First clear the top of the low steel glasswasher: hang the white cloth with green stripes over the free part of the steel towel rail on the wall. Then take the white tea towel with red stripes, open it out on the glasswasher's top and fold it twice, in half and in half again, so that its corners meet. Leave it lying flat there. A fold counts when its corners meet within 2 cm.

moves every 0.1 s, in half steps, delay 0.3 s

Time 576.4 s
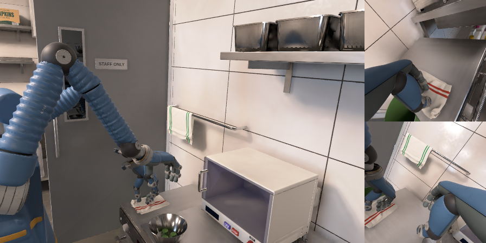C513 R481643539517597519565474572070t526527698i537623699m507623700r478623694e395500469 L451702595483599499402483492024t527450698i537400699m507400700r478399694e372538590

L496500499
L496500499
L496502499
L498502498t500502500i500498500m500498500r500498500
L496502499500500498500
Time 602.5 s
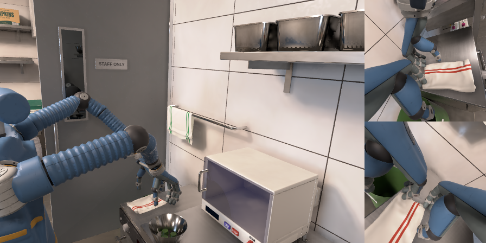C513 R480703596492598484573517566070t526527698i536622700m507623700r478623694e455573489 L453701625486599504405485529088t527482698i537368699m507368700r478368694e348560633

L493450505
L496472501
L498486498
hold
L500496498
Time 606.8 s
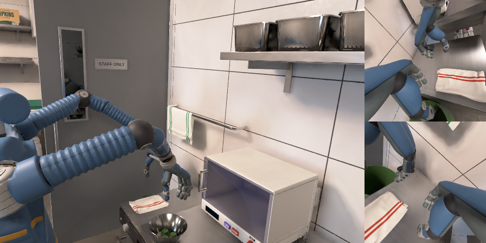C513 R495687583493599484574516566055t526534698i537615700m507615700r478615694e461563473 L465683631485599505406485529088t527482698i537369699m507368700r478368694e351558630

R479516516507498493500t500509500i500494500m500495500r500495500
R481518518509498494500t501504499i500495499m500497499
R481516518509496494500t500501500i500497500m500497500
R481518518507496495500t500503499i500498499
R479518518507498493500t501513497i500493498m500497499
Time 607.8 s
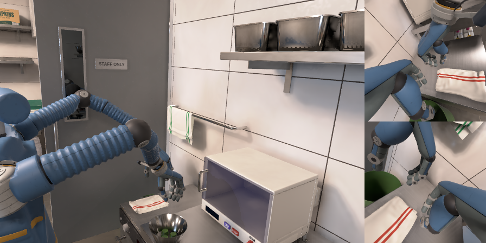C513 R488696593504600495572501570019t527553696i537597699m507599699r478601694e457565482 L465683631485599505406485529088t527482698i537369699m507368700r478368694e351558630

R498524498t501511497i500494498m500497499
R499516496t499495501i500504501m500502500
Ri500506502m500503501
R499500496t499491503
hold
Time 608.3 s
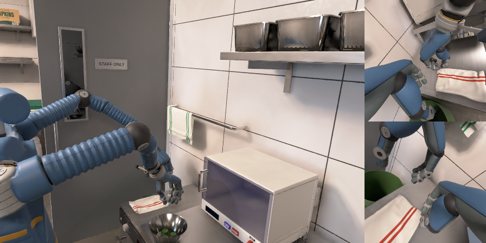C513 R487702594504600495571500570009t528560695i537593698m507597698r478601694e457569484 L465683631485599505406485529088t527482698i537369699m507368700r478368694e351558630

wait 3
R497500496
R497502496
R497504496
R498504498
R498504498
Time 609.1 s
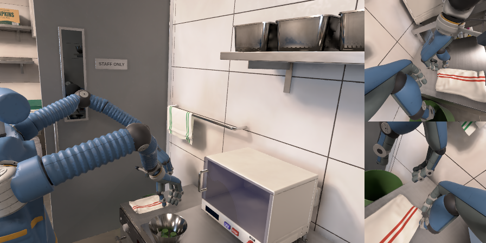C513 R487703594505600496571500570025t526549698i537600700m507600699r478601694e457570484 L465683631485599505406485529088t527482698i537369699m507368700r478368694e351558630

R497506496
R497504496
R499504496
R499504496
hold
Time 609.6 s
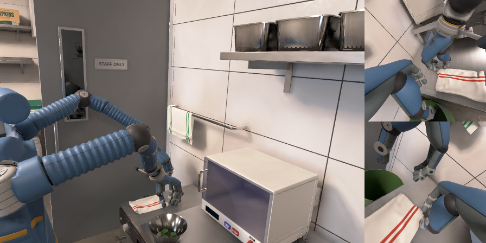C513 R487705594505600496571500570025t526549698i537600700m507600699r478601694e457571484 L465683631485599505406485529088t527482698i537369699m507368700r478368694e351558630

hold
Ri501501500
R497504496
Rt500499499i500503500m500501500r500501500
R495504495i500503500
R495504493t501497499i500505500m500503500r500503500
R494502491t501497500
R494502491t501495501i500507501m500504500r500503500
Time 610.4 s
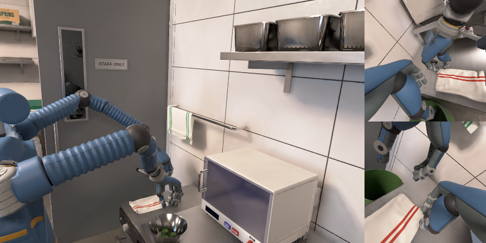C513 R487706595505600496571500570026t526549697i537600699m507601699r478602694e457571484 L465683631485599505406485529088t527482698i537369699m507368700r478368694e351558630

R494502491t500495501r500502500
Rt500493501i500507501m500503500r500503500
R494504491i500506501m500502500r500503500
R494504491t500493500i500507500m500503500r500504500
R492504491i500506500
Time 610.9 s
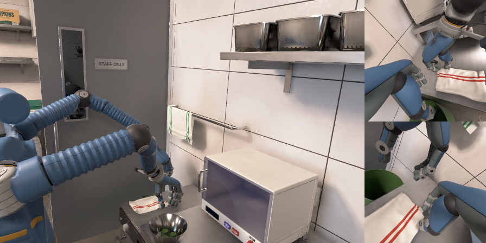C513 R486705594505600496571499570036t527544698i537607699m507606699r478606694e457570484 L465683631485599505406485529088t527482698i537369699m507368700r478368694e351558630

R494504491m500502500
Rt500499501m500499500r500498500
Rt501507500i500498500m500498500r500495500
Rt501514498i500493499m500496499
Rt502520495i500489498m500495498
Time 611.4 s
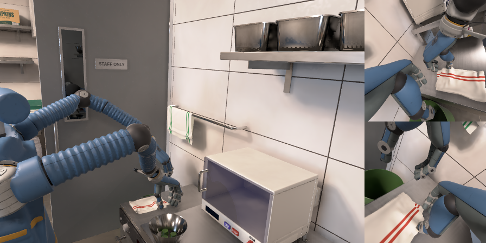C513 R485705593505600496571499570046t526538698i537613699m507608700r478609694e457570483 L465683631485599505406485529088t527482698i537369699m507368700r478368694e351558630

Rt501513497i500492499m500496499r500498500
Rt500502500i500498500r500498500
Rt499494502i500502501r500498500
Rt499493502m500500501r500497500
Ri500502501
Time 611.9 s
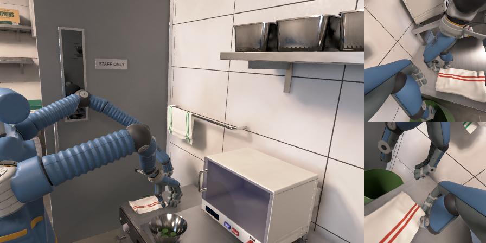C513 R485706593505600496571499570020t528556695i537603698m507603698r478604694e457570484 L465683631485599505406485529088t527482698i537369699m507368700r478368694e351558630

Rt499496501i500502501
Rt499496501r500499500
Rt500496501i500503501
R497502496
R497500496t500497501
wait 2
R497502496t500496500i500503500m500503500r500503500
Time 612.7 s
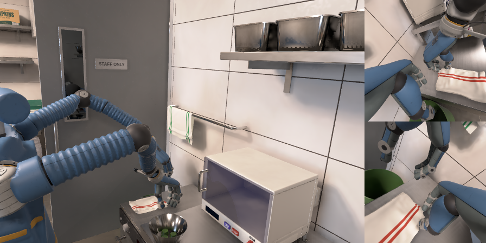C513 R485705593505600496571500570031t526547697i537605699m507603699r478600694e457570484 L465683631485599505406485529088t527482698i537369699m507368700r478368694e351558630

Rt500494501i500505501m500506501r500508500
R499504496t500493501i500505501m500507501r500511500
Rt500493501m500505500
Rt500494500i500504500
R497504495t501495500
R497502495i500504500
hold
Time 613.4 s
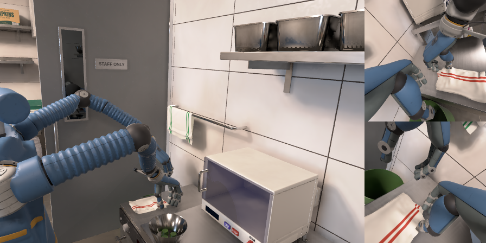C513 R485705593505600496571499570043t526541698i537608700m507610700r478611694e457570484 L465682631485599505406485529088t527482698i537369699m507368700r478368694e351558630

hold
Rt501500500r500496500
Rt500505500i500499500m500499500r500495500
Rt501509499i500497500m500498500
Rt501510498i500495499m500497499
Rt500506499r500498500
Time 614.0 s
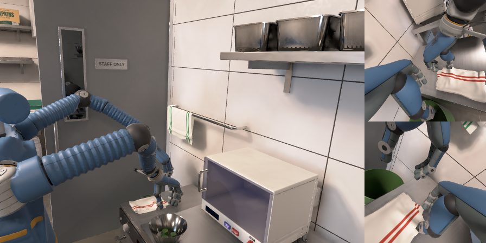C513 R485705593505600496571500570047t527538698i537611699m507611699r478610694e457570484 L465683631485599505406485529088t527482698i537369699m507368700r478368694e351558630

Rt500501500i500499500m500498500r500498500
Rt499497501i500501501
Rt499496501r500498500
Rr500499500
Rt500496500i500502500m500502500r500502500
R497500495t500493501i500505501m500505501r500508500
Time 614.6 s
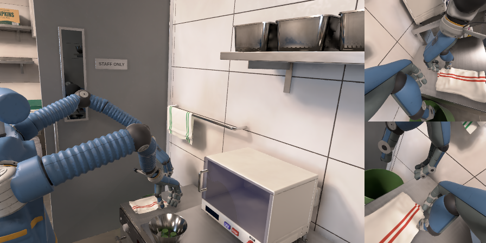C513 R485706593505600496571499570036t527545697i537607699m507607699r478604694e457570484 L465683631485599505406485529088t527482698i537369699m507368700r478368694e351558630

Rt500491501i500508501m500508500r500511500
R496500493t500492501m500506500
R497502495t500491501i500508501m500505500r500506500
R497502495t500493500i501507500
Rt500494500
Ri501504500
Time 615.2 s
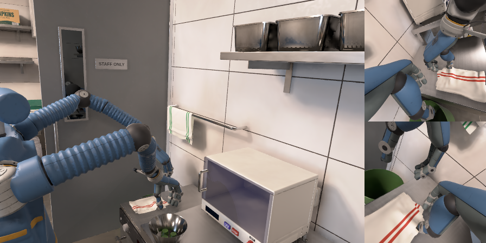C513 R485705593505600496571499570052t526536698i537613700m507615699r478615694e457570483 L465683631485599505406485529088t527482698i537369699m507368700r478368694e351558630

Rt501498500i500502500
Rt501499500i500503500
Rt501504500i500499500m500499500r500495500
Rt501510499i499496500m500498499
Rt501515498i499492499m500496499
Rt501513498i500493499m500496499
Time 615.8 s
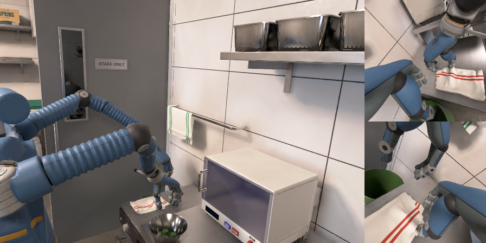C513 R485705592505600496571500570061t526531698i537620699m507616700r478616694e457570483 L465683631485599505406485529088t527482698i537369699m507368700r478368694e351558630

Rt500506500m500497500r500498500
Rt500499500i500499500m500498500r500497500
Rt499496501i500500501r500496500
Rm500498501r500497500
Rt499497501m500499501
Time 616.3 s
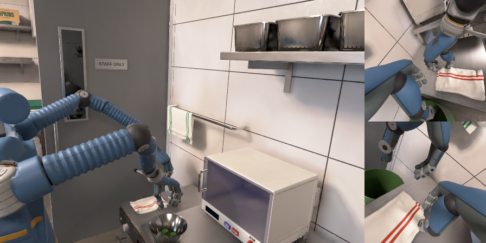C513 R485706592505600496571499570040t527545696i537612698m507612699r478611694e457570483 L465683631485599505406485529088t527482698i537369699m507368700r478368694e351558630

Rr500498500
Rt500498501r500499500
R499500496t500498501m500501500r500502500
R500500498t500497501r500505500
R500500500t500499500m500499500r500503500
R500500500i500498500m500499500
R502500500t500501500i500500501r500498500
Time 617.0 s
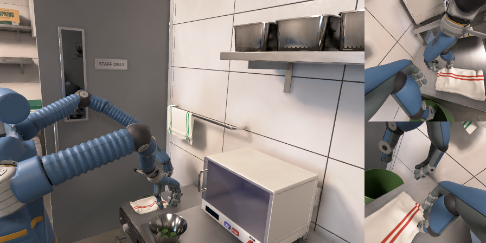C513 R485705593505600496571500570045t526540698i537611699m507611700r478610694e457570483 L465683631485599505406485529088t527482698i537369699m507368700r478368694e351558630

R502500500t500502500i500496500m500498500r500497500
R502500500t501510498m500497499r500495500
R502500500t502521495i500491498m500493498r500495500
R500500500t503530492i500485496m500491497
R500500500m500492498r500497500
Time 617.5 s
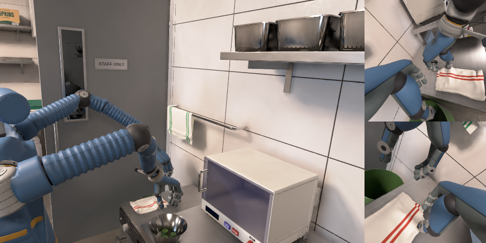C513 R485705593505600496571500570039t527543698i537608699m507608699r478608694e457570484 L465683631485599505406485529088t527482698i537369699m507368700r478368694e351558630

R502498502t501513496i500491498m500494499r500497500
Rt500506498i500495499m500495499r500495500
R502498500t500505499i500494499m500496500
R502498500t500507499i500493499m500496500r500496500
R502500502t500507498m500496500r500497500
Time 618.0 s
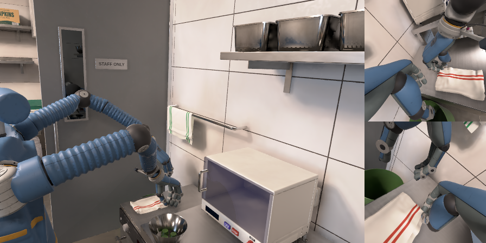C513 R486706594504600496571500570000t529570691i537594696m507597696r478602694e457571484 L465683631485599505406485529088t527482698i537369699m507368700r478368694e351558630

R502500502t500509497i499491498m500496500r500496500
R502502500m500496500r500496500
R502500500t500507498m500498500
Rt500505499i500494498r500497500
Rt500501500i500496499m500501501
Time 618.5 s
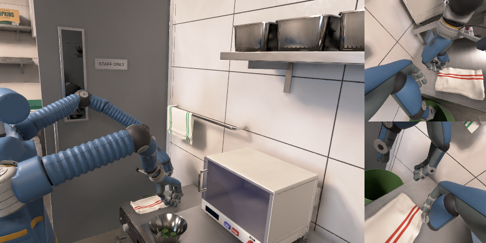C513 R487706595505600496571500570000t529571692i536592697m507590697r478595694e457571485 L465683631485599505406485529088t527482698i537369699m507368700r478368694e351558630

Rt499498502i500497500r500498500
Rt499495502i500499500m500502501
Rt500494503i500500501m500502502r500498500
Rt500494502i500501501
Rt500494502i501503501m500501501
Rr500499500
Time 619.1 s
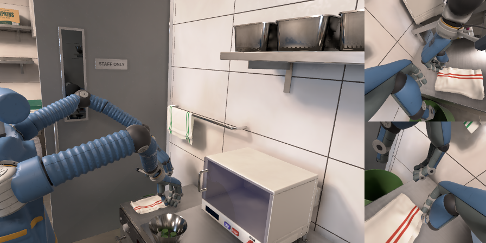C513 R487706595505600496571499570000t527566695i536591698m507592698r478591694e457571485 L465683631485599505406485529088t527482698i537369699m507368700r478368694e351558630

Rt500496501i500503501
hold
Rt500496501i500502501
hold
R497496496t500497501
hold
R497492495i500502501
R497486495
